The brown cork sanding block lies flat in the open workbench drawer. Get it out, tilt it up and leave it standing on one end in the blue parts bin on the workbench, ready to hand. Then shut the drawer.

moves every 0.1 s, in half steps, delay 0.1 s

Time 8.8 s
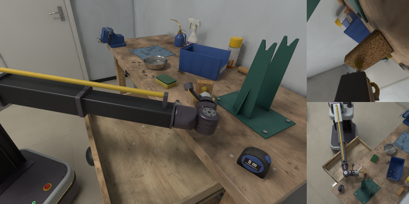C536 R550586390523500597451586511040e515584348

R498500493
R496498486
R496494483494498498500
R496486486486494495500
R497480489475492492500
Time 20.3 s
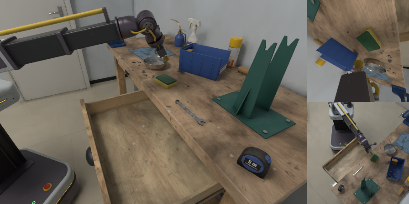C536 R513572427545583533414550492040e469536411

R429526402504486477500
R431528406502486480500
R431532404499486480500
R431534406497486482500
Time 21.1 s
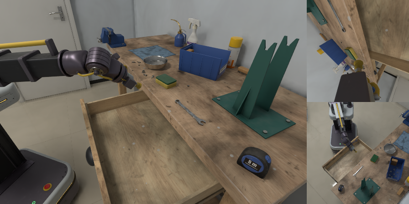C536 R484585389559569543434571477040e433553374

R427530411489488485500
R425528410488490487500
R424528408488492487500
R425528410487492488500
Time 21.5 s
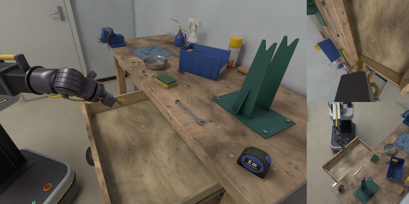C536 R469591371563566542444575466040e417560359

R425532410485492487500
R428538409485490487500
R431546412485490487500
R440560414485490487500
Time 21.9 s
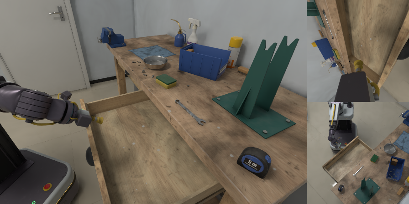C536 R453599351566563540455577454040e398569342

R446570420485492487500
R456584426485492487500
R465594434485492487500
R478602443485490487500
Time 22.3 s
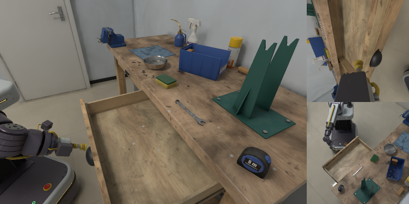C536 R444612337570561538464576445040e390579333

R487606448485492487500
R500606457485492490500
R512596471487494491500
R526570489490496494500
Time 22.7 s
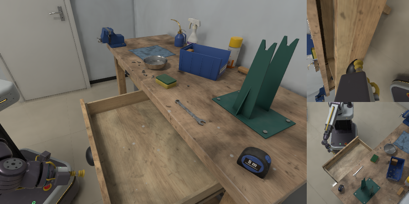C536 R443636327573558537475572435040e388601323

R531538504
R523516507
hold
hold
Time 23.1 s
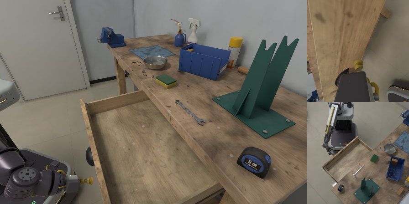C536 R447641328574557536477571434040e392606324

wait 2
R512500505
R522500511499500499500
R529500515
R528498514
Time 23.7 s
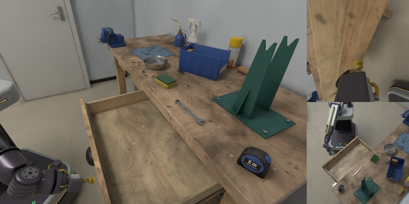C536 R449641329574557535477571434040e394606325

R531500514
R534500516
R545500521501500499500
R555502525
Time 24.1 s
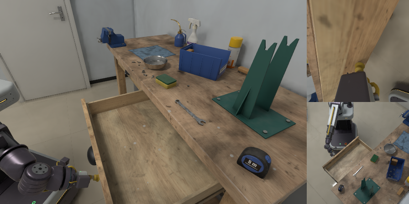C536 R456641332574557535477571433040e400606327

R573502533504500496500
R586502542504500493500
R601500549506500490500
R606502552505498488500
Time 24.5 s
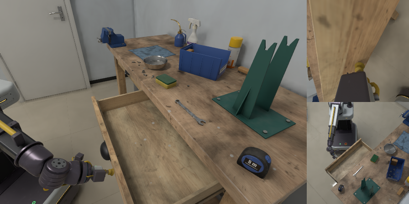C536 R467641337576554536479573435040e409607331

R608502550505500488500
R609502552506500490500
R609500554506500490500
R608502553505500488500
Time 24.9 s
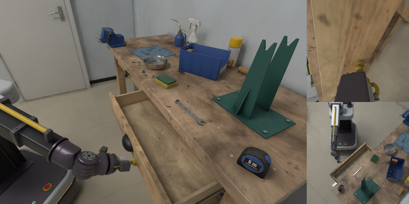C536 R488641347580547538485576437040e427611338

R606502552505500488500
R606502552505500491500
R601502549504500493500
R595500547
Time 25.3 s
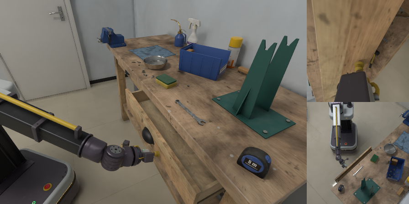C536 R508641357583540540491579440040e445615345

R582500540
R570500533
R554500527
R547500523
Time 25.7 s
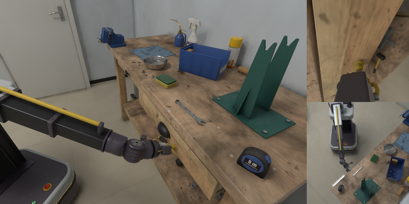C536 R525641365584538540492580441040e461616351

R538500520
R534500516
R526502513
R523500510
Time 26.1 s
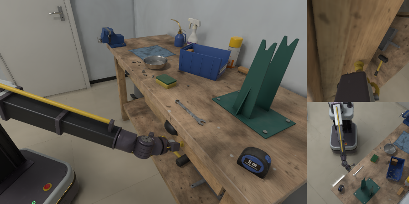C536 R533641369584538540492580441040e470616355

R519500509
R516500509
hold
hold
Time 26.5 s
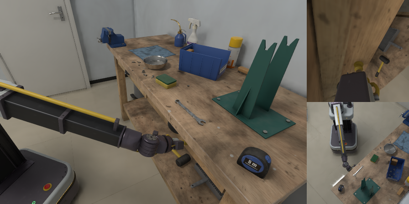C536 R536641371584538540492580441040e472616356

hold
R485496492
R463490481
R442482469
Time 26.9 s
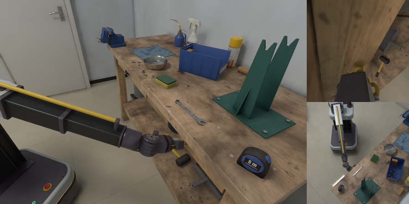C536 R536641371584538540492580441040e472616356

R429480466
R427480465
R434482468
R449486473
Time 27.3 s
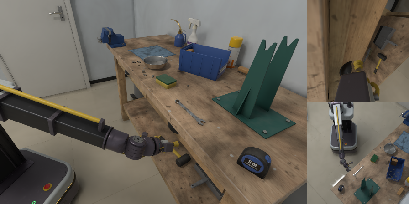C536 R523637364584538540492580441040e459613351

R462490480
R480494490
hold
hold
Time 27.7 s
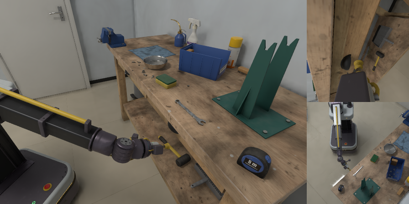C536 R515635360584538540492580441040e451610347

R500500500
hold
hold
hold
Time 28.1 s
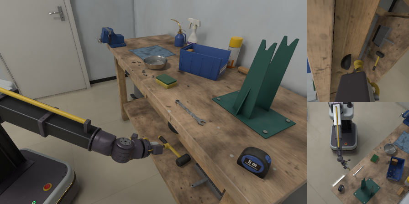C536 R515635360584538540492580441040e451610347

hold
hold
hold
hold
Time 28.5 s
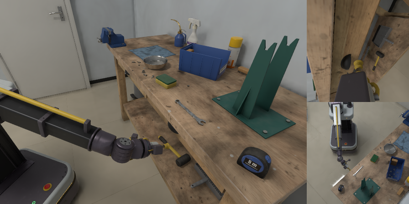C536 R515635360584538540492580441040e451610347

done
